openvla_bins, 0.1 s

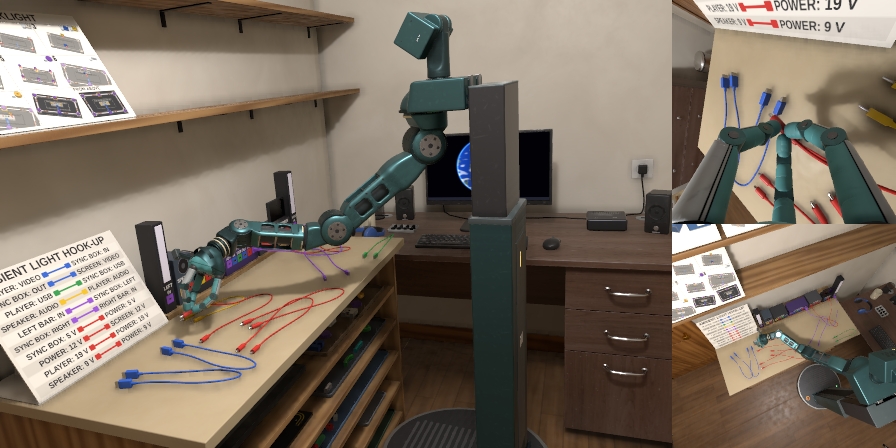R -368 212 1429, -29 92 -27, 53 38 76, 5, tips 0 -13 153, 9 5 150, -7 4 150. Base. Camera 1426, -9 -96 -25

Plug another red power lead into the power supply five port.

128 128 128 128 128 128 1 128 128 128 128 128 128 128 128 128 128 128 128
